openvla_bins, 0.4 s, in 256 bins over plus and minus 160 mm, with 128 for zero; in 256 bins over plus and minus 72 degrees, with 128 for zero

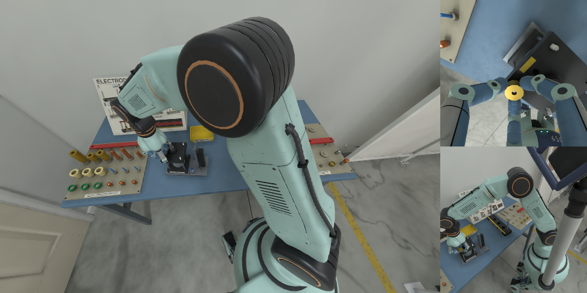R -239 38 602, 0 59 81, 99 -9 7, 21, tips 0 -17 146, 17 8 147, -16 11 147. Base. Head -24 54. Camera 1520, 0 -58 -81

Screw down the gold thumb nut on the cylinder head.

128 128 128 128 128 128 65 128 121 128 133 132 128 123 130 128 128 128 128 128 128
